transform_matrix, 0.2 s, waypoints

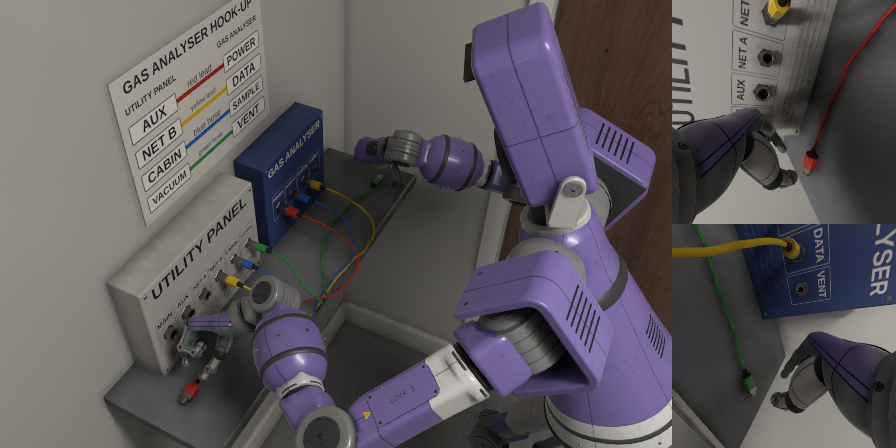R 547 -402 75, 6 -68 -73, 99 11 -2, 14, tips 16 26 125, 15 67 125, 6 43 74, -10 40 66. L 589 303 68, 11 67 -73, -98 18 1, 17, tips 15 -24 125, 15 -70 125, 6 -43 74, -10 -40 66. Base. Camera 23 821 1108, 34 -65 -68, -89 -46 0
right matrix: -0.090 0.994 0.061 0.547 0.729 0.107 -0.676 -0.402 -0.679 -0.016 -0.734 0.075; gripper: 0.014; thumb: 0.016 0.026 0.125; index: 0.015 0.067 0.125; middle: 0.006 0.043 0.074; ring: -0.010 0.040 0.066
left matrix: -0.139 -0.984 0.111 0.589 -0.720 0.178 0.671 0.303 -0.680 0.014 -0.733 0.068; gripper: 0.017; thumb: 0.015 -0.024 0.125; index: 0.015 -0.070 0.125; middle: 0.006 -0.043 0.074; ring: -0.010 -0.040 0.066
base: 0.000 0.000 0.000

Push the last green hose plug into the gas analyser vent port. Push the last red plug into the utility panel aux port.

right matrix: -0.071 0.997 0.042 0.546 0.726 0.081 -0.683 -0.402 -0.684 -0.018 -0.730 0.060; thumb: 0.016 0.027 0.124; middle: 0.006 0.043 0.073; ring: -0.010 0.041 0.066
left matrix: -0.133 -0.986 0.103 0.590 -0.720 0.168 0.673 0.315 -0.681 0.016 -0.732 0.061; gripper: 0.018; ring: -0.010 -0.040 0.065
